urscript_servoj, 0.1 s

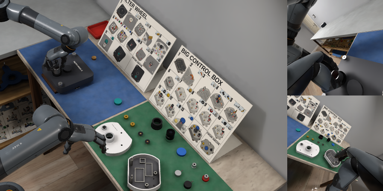R joints 77 120 -63 120 -78 61 -156, 465 -318 1094, 0 0 -100, 100 0 0, 96, tips 17 -13 122, 29 106 123, 6 107 125, -18 107 121. L joints 80 68 -75 101 119 -115 -142, 484 262 950, 0 -1 -100, 96 -26 0, 23, tips 17 -27 123, 25 -67 125, 6 -67 124, -13 -42 56. Torso joints 598. Base. Camera 291 -1117 2180, 30 64 -71, 93 -35 8
servoj([1.3428, 2.0972, -1.1000, 2.0981, -1.3662, 1.0570, -2.7175]) # right
rq_move(0) # right
set_thumb([0.017, -0.013, 0.122]) # right
set_index([0.029, 0.106, 0.123]) # right
set_middle([0.006, 0.107, 0.125]) # right
set_ring([-0.018, 0.107, 0.121]) # right
servoj([1.3978, 1.1813, -1.3052, 1.7629, 2.0700, -2.0108, -2.4699]) # left
rq_move(193) # left
set_thumb([0.017, -0.027, 0.123]) # left
set_index([0.025, -0.067, 0.125]) # left
set_middle([0.006, -0.067, 0.124]) # left
set_ring([-0.013, -0.042, 0.056]) # left
set_torso([0.598])
set_base([0.000, 0.000, 0.0000])

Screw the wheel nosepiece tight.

servoj([1.3409, 2.0998, -1.1027, 2.1019, -1.3677, 1.0513, -2.7167]) # right
servoj([1.4150, 1.1808, -1.3341, 1.7817, 2.0517, -2.0071, -2.5151]) # left
rq_move(231) # left
set_thumb([0.018, -0.045, 0.118]) # left
set_index([0.024, -0.058, 0.122]) # left
set_middle([0.006, -0.060, 0.121]) # left
set_ring([-0.013, -0.043, 0.056]) # left
set_torso([0.600])
set_base([0.000, 0.000, 0.0002])
